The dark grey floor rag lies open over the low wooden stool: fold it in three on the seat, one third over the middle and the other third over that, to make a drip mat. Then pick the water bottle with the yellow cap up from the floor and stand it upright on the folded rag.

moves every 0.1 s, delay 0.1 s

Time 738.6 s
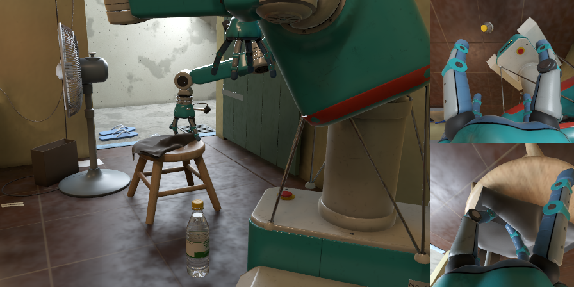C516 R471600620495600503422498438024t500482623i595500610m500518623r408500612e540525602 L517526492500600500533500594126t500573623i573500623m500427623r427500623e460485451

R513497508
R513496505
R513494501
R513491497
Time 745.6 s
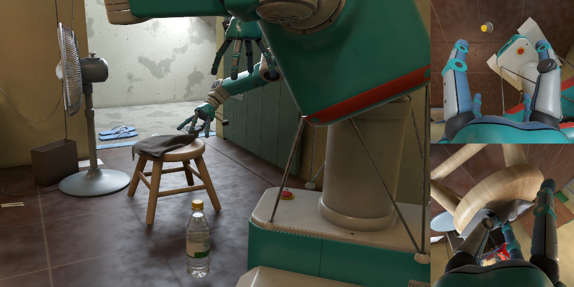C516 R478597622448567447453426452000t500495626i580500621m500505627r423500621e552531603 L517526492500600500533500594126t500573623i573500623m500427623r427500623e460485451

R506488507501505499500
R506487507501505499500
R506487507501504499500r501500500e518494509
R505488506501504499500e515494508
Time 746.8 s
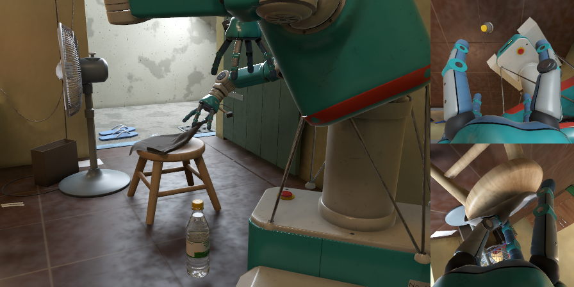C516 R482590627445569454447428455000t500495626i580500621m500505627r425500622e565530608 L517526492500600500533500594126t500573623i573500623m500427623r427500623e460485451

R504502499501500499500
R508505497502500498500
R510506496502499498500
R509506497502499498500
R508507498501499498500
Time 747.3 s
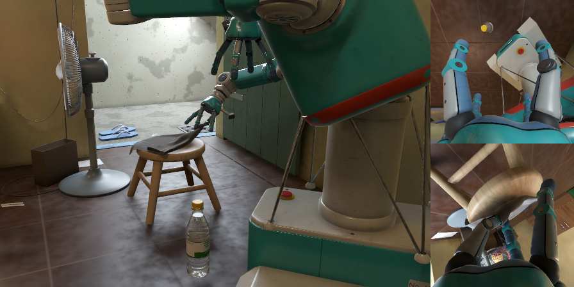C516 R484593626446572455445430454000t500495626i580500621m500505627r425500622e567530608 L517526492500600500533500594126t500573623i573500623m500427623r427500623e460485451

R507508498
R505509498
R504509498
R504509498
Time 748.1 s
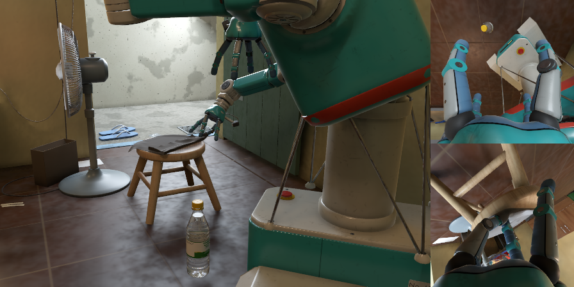C516 R488601624448573455445431453000t500495626i580500621m500505627r425500622e568533606 L517526492500600500533500594126t500573623i573500623m500427623r427500623e460485451

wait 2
R500497500
R500496500t500515490i504500498m500478487r496500498
R500496500t500503495i509500494m500493494r489500494
R501496500t500492498i514500490m500507496r484500491
R503496502t500490498i510500493m500514498r486500491
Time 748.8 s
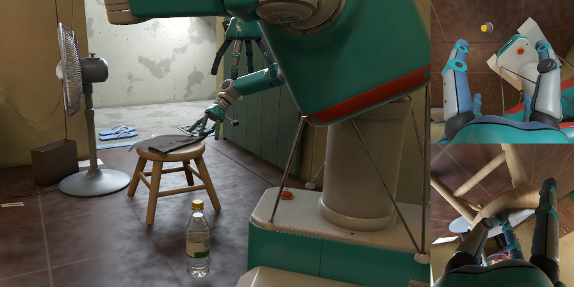C516 R488600624448573455445432453000t500495625i581500620m500505627r423500621e568533606 L517526492500600500533500594126t500573623i573500623m500427623r427500623e460485451

R505496505t500490499m500512496r489500493
R508497508i504500496m500508498r492500494
R510497510t500499500i504500496m500502499
R511496511
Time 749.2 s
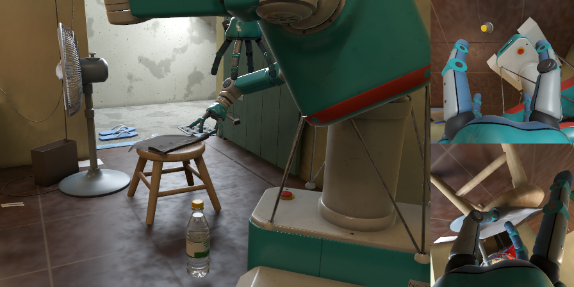C516 R490599626448573455445432453018t500485623i593500612m500515623r406500611e569532607 L517526492500600500533500594126t500573623i573500623m500427623r427500623e460485451

R511494511m500499501
R509487509
R507481506
R504485503
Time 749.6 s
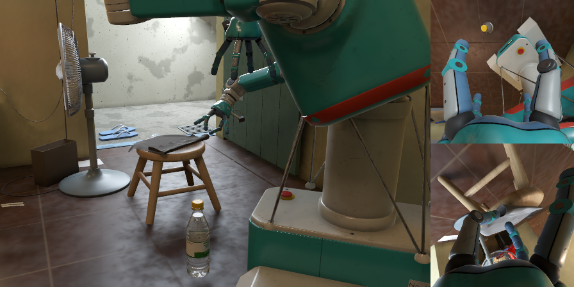C516 R495597631448573455444432453017t500485623i596500608m500515623r404500609e571530608 L517526492500600500533500594126t500573623i573500623m500427623r427500623e460485451

hold
R500498500
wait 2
Rt500492503i497500503m500508503r503500502
Rt500473506i490500508m500527505r510500507
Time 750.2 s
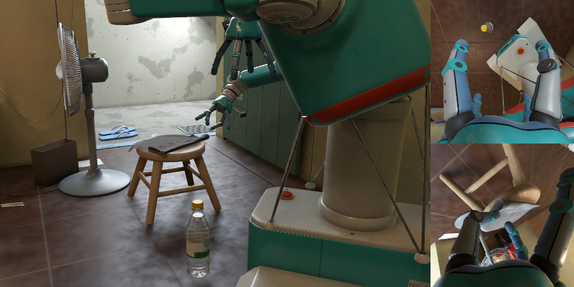C516 R496593632448573455445432453016t500485623i596500608m500515623r404500609e573529609 L517526492500600500533500594126t500573623i573500623m500427623r427500623e460485451

Rt500457504i482500513m500546503r518500512
Rt500455498i480500512m500549497r518500510
Rt500467495i484500509m500536495r512500506
Rt500481495i491500504r505500501
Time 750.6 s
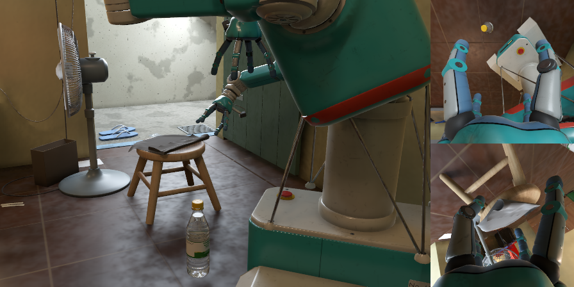C516 R496593632448573455445432453094t500446628i582500619m500553628r422500622e573529609 L517526492500600500533500594126t500573623i573500623m500427623r427500623e460485451

Rt500491497r500500498
Rr497500498
R498497499502500499500t500504499i495500500m500497499r502500497
R485493491507500492500t500511500i490500501m500491500r507500499
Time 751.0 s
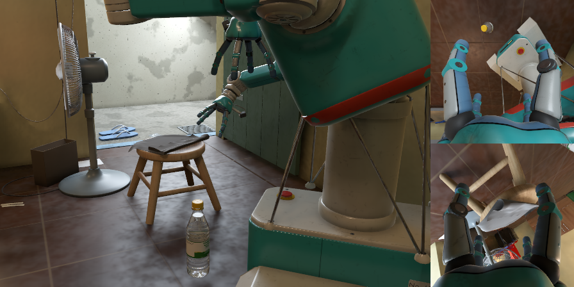C516 R496593632448573455445432453126t500427623i573500623m500572624r430500625e573529609 L517526492500600500533500594126t500573623i573500623m500427623r427500623e460485451

R472489482512501485500t500509503i487500504m500488504r512500503
R466489478515502482500t500501499i499500499m500500499r500500499e478481508
R465493478515502482500t500501499i499500499m500499499r501500499
R464498478515501483500t500500499i501500498m500502498r499500498
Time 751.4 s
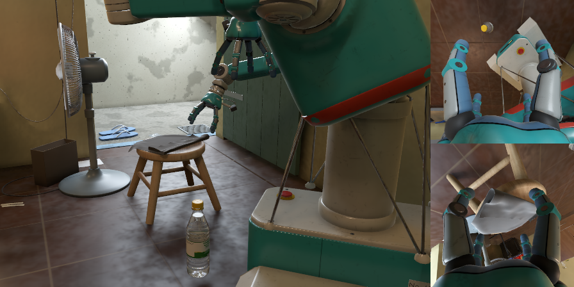C516 R486591625463587468433451444114t500436625i563500625m500563626r437500625e569524612 L517526492500600500533500594126t500573623i573500623m500427623r427500623e460485451

R462503477514501484500t500503500i498500499m500499499r502500499
R462506478514502484500t500505501i494500501m500494501r506500501
R463507478513502485500t500519501i474500501m500473501r526500501
R471510482511501488500t500502500i496500500m500496500r504500500
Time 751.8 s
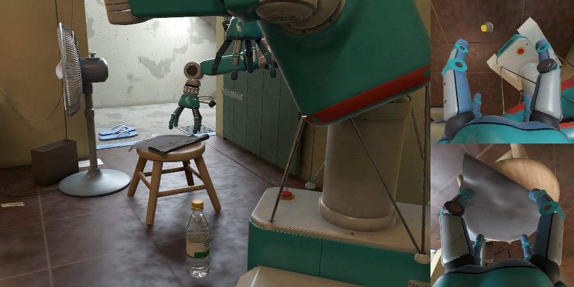C516 R472592617483597486424478438114t500437624i562500624m500564624r438500624e547522606 L517526492500600500533500594126t500573623i573500623m500427623r427500623e460485451

R481512488508500492500t500511500i482500500m500483500r518500500
R491514493504500496500t500490498i513500498m500513498r487500498
R497514497
R500511500500500500500t500491499
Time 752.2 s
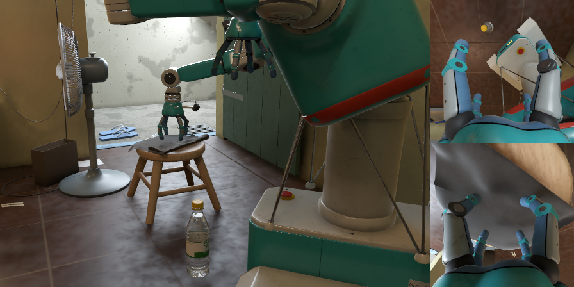C516 R461598611499600501422499438088t500447624i547500625m500548625r453500625e529522595 L517526492500600500533500594126t500573623i573500623m500427623r427500623e460485451

R500508500i507500499r493500499
R501507499
R501506500
hold
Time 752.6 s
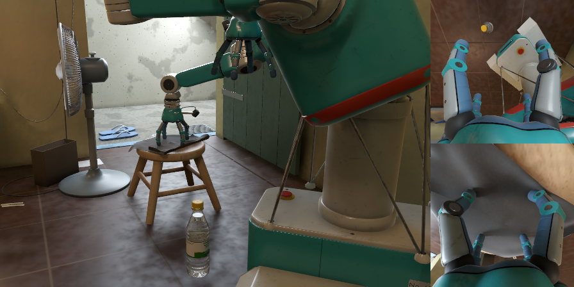C516 R461603611499600501422500438110t500438623i561500623m500561623r439500623e527524592 L517526492500600500533500594126t500573623i573500623m500427623r427500623e460485451

hold
hold
hold
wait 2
R501503499501506500500
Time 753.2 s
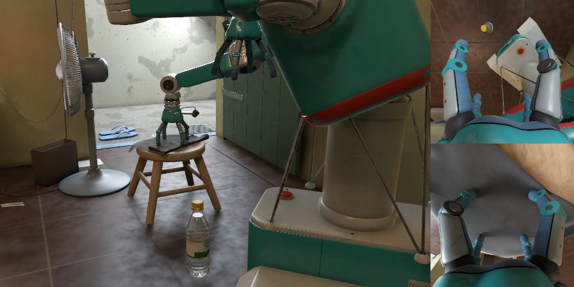C516 R461603611499600500422499438110t500438623i562500623m500562623r439500623e526524591 L517526492500600500533500594126t500573623i573500623m500427623r427500623e460485451

R501503499501513500500
R500503498501521501500
R500503499501527501500
R499503498501529501500t500500499m500499500
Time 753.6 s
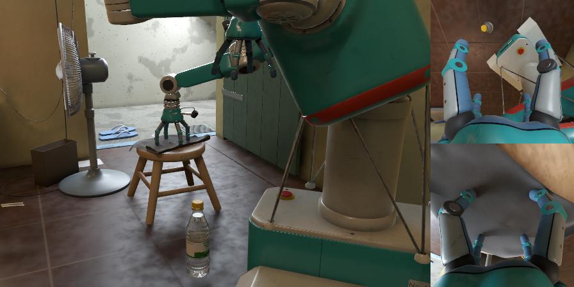C516 R461603611499600500414500448111t500438623i563500623m500562623r439500623e526524591 L517526492500600500533500594126t500573623i573500623m500427623r427500623e460485451

R499503498501530501500
R499503499501530501500i497500501
R499503499501530501500
R499503499501531501500
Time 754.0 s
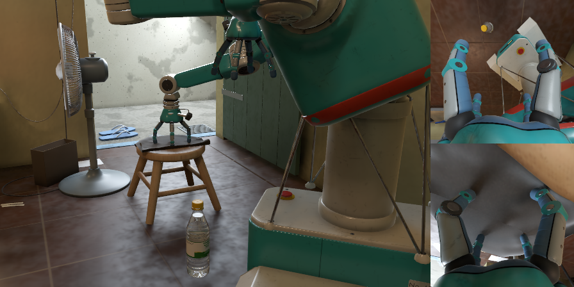C516 R460603611499600500400499493110t500438622i564500622m500562623r439500623e525524590 L517526492500600500533500594126t500573623i573500623m500427623r427500623e460485451

R500503498501531501500t500500501i495500502
R500503498501530501500
R500503499501530501500i495500502
R500503499501530501500t500501501
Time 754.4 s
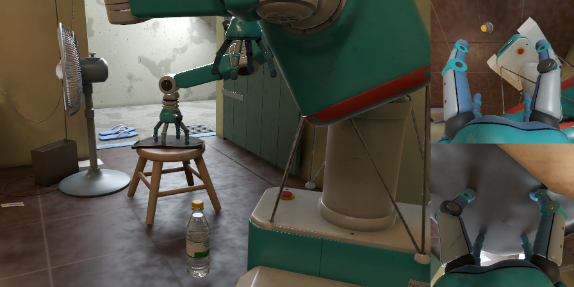C516 R459603610498600500407498537111t500437623i563500623m500562623r439500623e525525589 L517526492500600500533500594126t500573623i573500623m500427623r427500623e460485451

R500504499501530501500t500502501i496500501
R499504498501530501500i496500501
R499504498501531501500
R499504498501531501500t500503501e500501499
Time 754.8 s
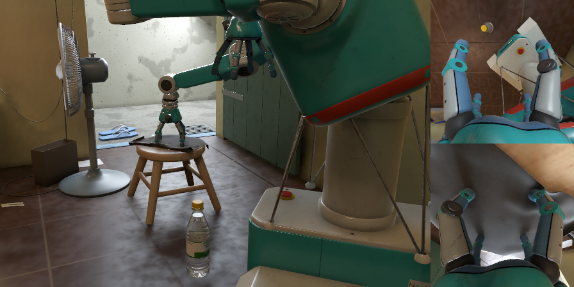C516 R458603610498600501427498569112t500437623i561500624m500562623r439500623e525526588 L517526492500600500533500594126t500573623i573500623m500427623r427500623e460485451

R499504499501530501500e501500499
R499504499501530501500t500504501i498500500e501502497
R499504498501531502500i499500500e501504497
R500504499501531502500
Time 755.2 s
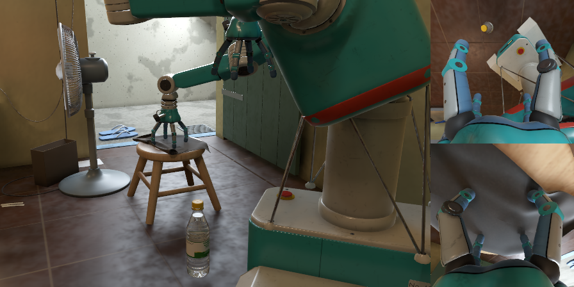C516 R457603609497600501469498595111t500437623i559500624m500562623r438500623e524525588 L517526492500600500533500594126t500573623i573500623m500427623r427500623e460485451

R500504499501530501500i501500499
R500504498501530501500i502500499
R499504498501530502500i503500499
R499504499501530502500r502500500
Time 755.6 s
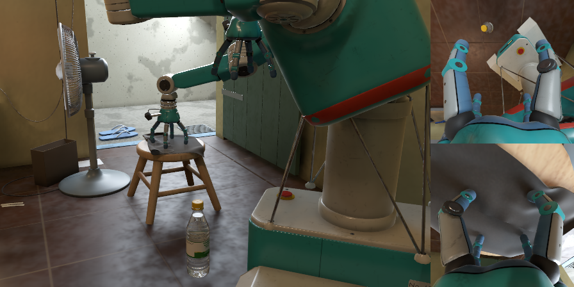C516 R457603609497600501507499600110t500438623i559500624m500562623r437500623e524526587 L517526492500600500533500594126t500573623i573500623m500427623r427500623e460485451

R499505498500531502500
R499505498500531502500t500502500r504500501
R500504498501529501500
R500504499501524501500r505500502
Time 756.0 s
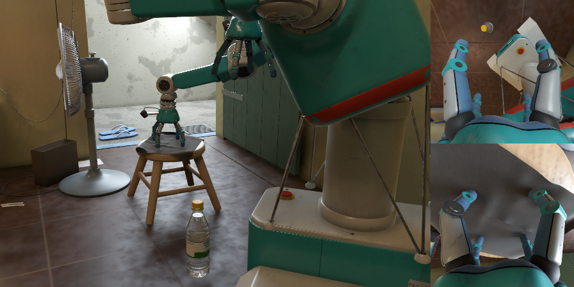C516 R456603609496600501554501584109t500440624i562500623m500562623r436500622e523526586 L517526492500600500533500594126t500573623i573500623m500427623r427500623e460485451

R500504499501518502500r506500502
R500504499501510502500t500499500
Rt500499500r507500502
hold
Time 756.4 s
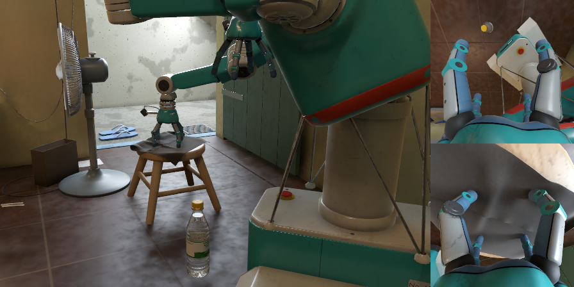C516 R456603609496600502574502568108t500440623i562500623m500562623r435500622e523527585 L517526492500600500533500594126t500573623i573500623m500427623r427500623e460485451

Rt500499500r508500503
hold
Rt500499500r509500503
hold
Rr510500502
R500505499502504502500
R500505499501507502500r510500502
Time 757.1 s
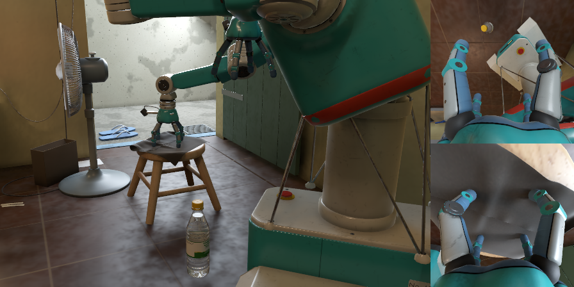C516 R456602609496600502574502567110t500439623i562500623m500562623r436500623e523526585 L517526492500600500533500594126t500573623i573500623m500427623r427500623e460485451

R500505500501508502500r510500502
R499505499502507502500
R499502499502505502500r510500502
R500498499r510500503
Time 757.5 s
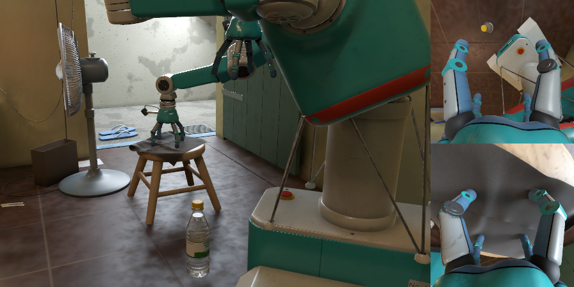C516 R456602609496600502580502560110t500439623i562500623m500562623r438500623e523527585 L517526492500600500533500594126t500573623i573500623m500427623r427500623e460485451

R500490500
R500482501r506500502
R500477501r497500499
R500478500r493500498
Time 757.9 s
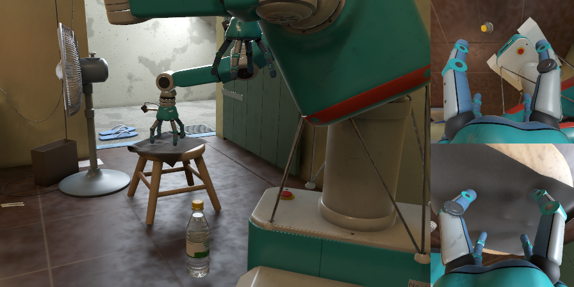C516 R456599608495600503581502559110t500439623i562500623m500562623r446500625e526528588 L517526492500600500533500594126t500573623i573500623m500427623r427500623e460485451

R501484500r492500498
R501493500
hold
hold
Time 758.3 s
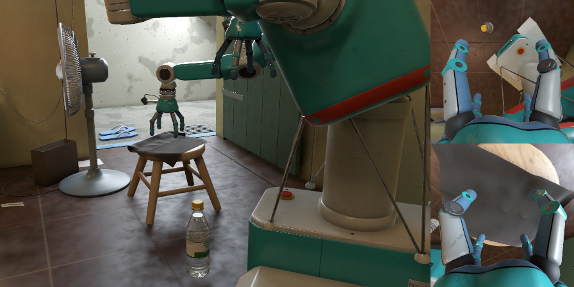C516 R456592608495600503581502559110t500439623i562500623m500562623r439500624e528527590 L517526492500600500533500594126t500573623i573500623m500427623r427500623e460485451

hold
Rt500499500i503500500m500501500r497500499
Rt500496500i510500498m500504500r488500498
Rt500492500i524500492m500508500r476500492
Rt500491500i526500490m500509500r475500490
Rt500493500i525500487m500507500r477500488
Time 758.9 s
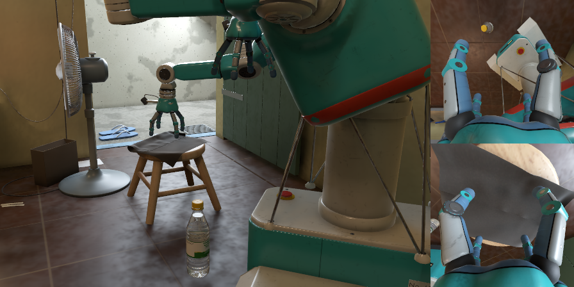C516 R456593608495600503581503559118t500435623i571500621m500566623r428500622e528527590 L517526492500600500533500594126t500573623i573500623m500427623r427500623e460485451

Rr485500491
hold
hold
R502498500500497500500m500499500
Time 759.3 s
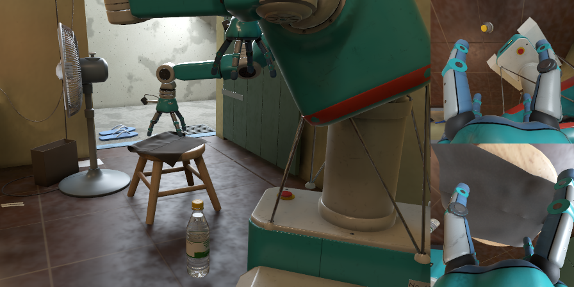C516 R456593608495600503581503559126t500428623i595500609m500573623r404500609e528527590 L517526492500600500533500594126t500573623i573500623m500427623r427500623e460485451

R510496501500484499500t500509500m500490500r499500499e511499511
R520494503500470498500t500512500m500487500
R524494504500463498500m500488500
R524494503500462498500t500508499m500489500
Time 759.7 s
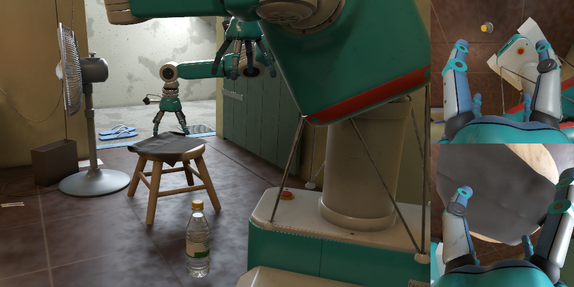C516 R460592609496600502565501576116t500435624i596500609m500564623r405500609e533527595 L517526492500600500533500594126t500573623i573500623m500427623r427500623e460485451

R524494503500462498500t500506500m500488500
R524494503499462498500t500506500m500488500
R524494503499462498500t500506500m500489500
R523494504500462498500t500507500m500488500
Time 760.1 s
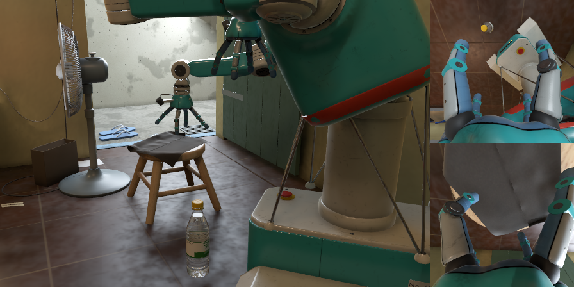C516 R471590610497600501513500599093t500444624i596500609m500551623r405500610e544527602 L517526492500600500533500594126t500573623i573500623m500427623r427500623e460485451

R523495505500462499500t500508500m500488500e520490515
R523497506501462500500t500508500m500488500
R523499507505465507500t500508500m500488500
R523502509508467515500t500508500m500488500
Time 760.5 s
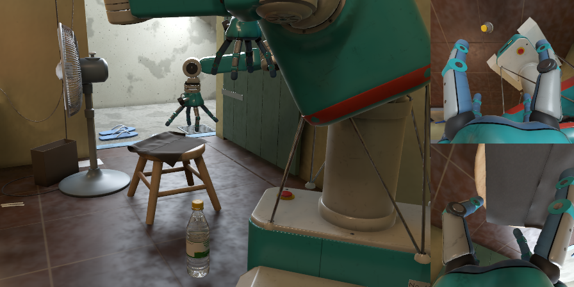C516 R479588612498600501463499593074t500452624i596500609m500539623r405500610e553523609 L517526492500600500533500594126t500573623i573500623m500427623r427500623e460485451

R524504511509468518500t500511500m500494500
R523505512509469519500t500512500m500494500
R522505512509469520500t500513500
R522505512509469520500t500503499m500494498r499500499
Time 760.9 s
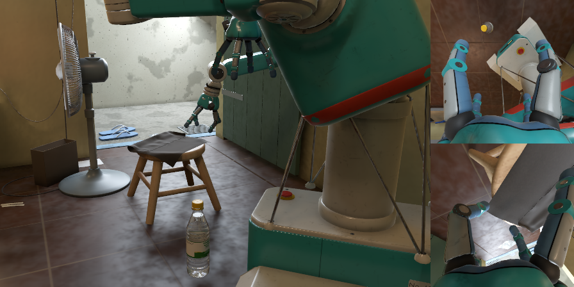C516 R490590617471596507424473558050t500465624i596500609m500528623r405500610e575518615 L517526492500600500533500594126t500573623i573500623m500427623r427500623e460485451

R520505511508472518500t500512495i497500503m500480492r501500501e532482504
R517505509507475515500t500503499i501500500m500497499r499500499e518479505
R515504508506478513500t500512497i497500502m500488495r501500500e509480505
R512502507505482511500t500499503i501500499m500510504r498500498
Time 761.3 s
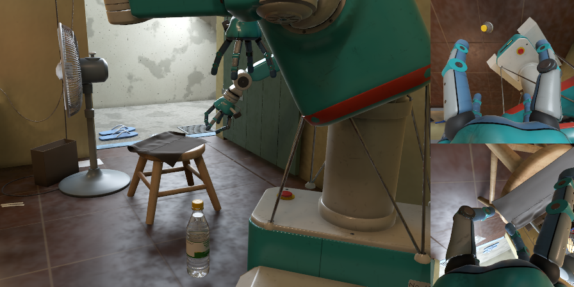C516 R498593621445584500418446519026t500476621i596500609m500515619r406500610e589510617 L517526492500600500533500594126t500573623i573500623m500427623r427500623e460485451

R509502506504486509500t500498502i502500498r497500497
R508502504504488508500t500496502i503500497r497500497e519521490
R509502503504488508500i503500497r497500497e525534483
R509502504503488508500i503500497r497500497e522535481
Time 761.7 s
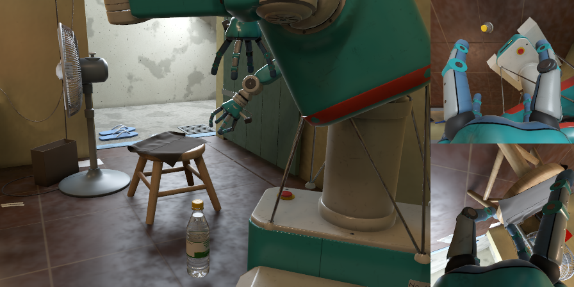C516 R503594624435575492425434498034t500476623i594500611m500523623r406500611e595510616 L517526492500600500533500594126t500573623i573500623m500427623r427500623e460485451

R506500503502492505500e512523487
hold
R500498500
hold
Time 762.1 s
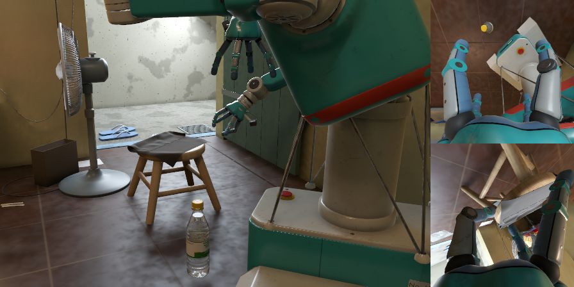C516 R505595625430571487431429487036t500476623i594500611m500525623r407500611e601520610 L517526492500600500533500594126t500573623i573500623m500427623r427500623e460485451

hold
hold
R493508498499498507500
R487517496497496512500
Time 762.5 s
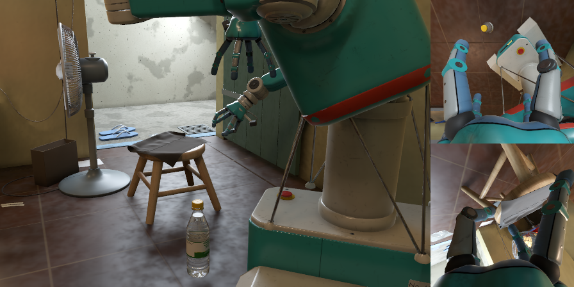C516 R505595625431571487430429487036t500476623i594500611m500525623r407500611e601520610 L517526492500600500533500594126t500573623i573500623m500427623r427500623e460485451

R487520494497496512500
R487514495499497509500
R488511495499499505500
R489508496
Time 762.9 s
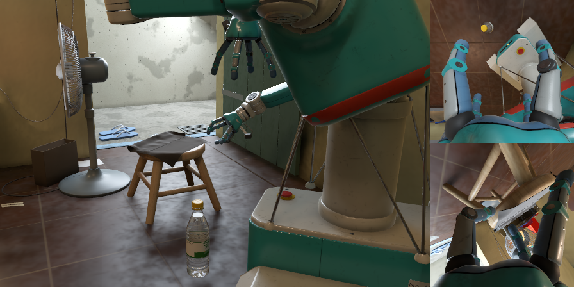C516 R498603623421558481444418486036t500476623i594500611m500525623r407500611e596537600 L517526492500600500533500594126t500573623i573500623m500427623r427500623e460485451

R490507497
R490506497
R494503498
hold
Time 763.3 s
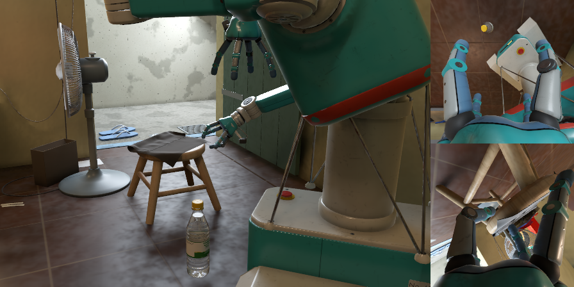C516 R494606621420557481445418487036t500476623i594500611m500525623r407500611e591541598 L517526492500600500533500594126t500573623i573500623m500427623r427500623e460485451

R500498500
hold
Rt500504500i503500498m500495500
R500497500t500505500
R499496500t500505500m500494500
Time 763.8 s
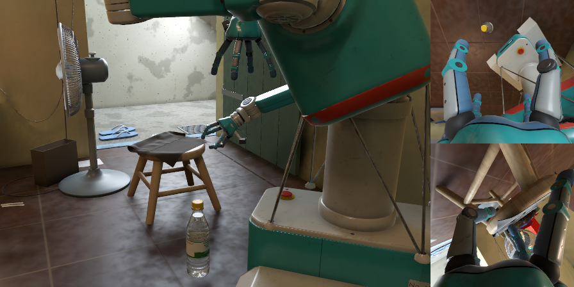C516 R494607621420557481444418487035t500476623i594500610m500524623r407500611e591541598 L517526492500600500533500594126t500573623i573500623m500427623r427500623e460485451

R499496500t500505500m500494500
R500496500t500505500m500494500
R500496500t500505500m500494500
R499496500t500505500m500494500
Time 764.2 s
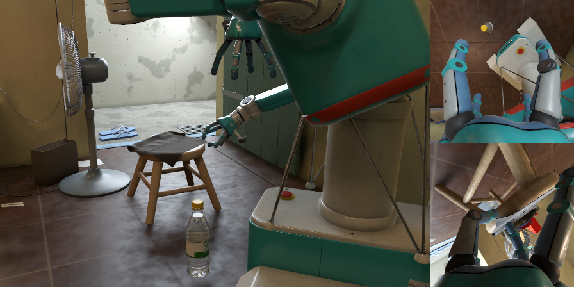C516 R493605621420557481444418487020t500484623i596500608m500516624r407500611e591541599 L517526492500600500533500594126t500573623i573500623m500427623r427500623e460485451

R499496500t500505500m500494500
R499496500t500505500m500494499r497500497
R500497500t500505500m500494499
Rt500505500m500494500
